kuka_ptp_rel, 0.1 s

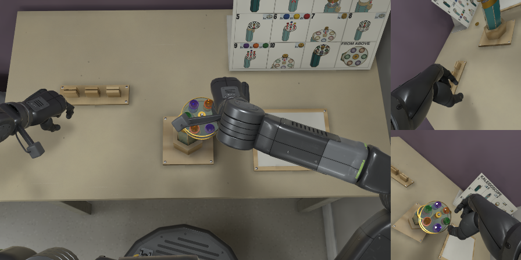R joints 120 24 -95 110 -103 74 -108, 462 10 246, 0 0 -100, 95 31 0, 23, tips 15 20 124, 15 74 125, 7 44 74, -10 41 66, -22 40 58. L joints 108 100 -101 124 90 -56 -2, 375 388 129, 0 1 -100, -90 44 0, 13, tips 15 -27 125, 15 -67 125, 7 -44 74, -10 -40 66, -21 -39 60. Torso joints 229. Base. Camera 137 -15 1091, 30 7 -95, 25 -97 1

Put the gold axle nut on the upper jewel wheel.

R: PTP_REL {A1 0.01, A2 -0.09, A3 0.00, A4 -0.04, A5 0.00, A6 0.03, A7 0.03}
R: GRIP(23.8)
R: SET_little({little_x -0.2, little_y -1.0, little_z 1.1})
L: PTP_REL {A1 -0.04, A2 0.71, A3 0.13, A4 0.11, A5 0.37, A6 -0.13, A7 -0.71}
L: GRIP(12.9)
SET_base({forward 3.0, left -1.7, turn_left -0.01})
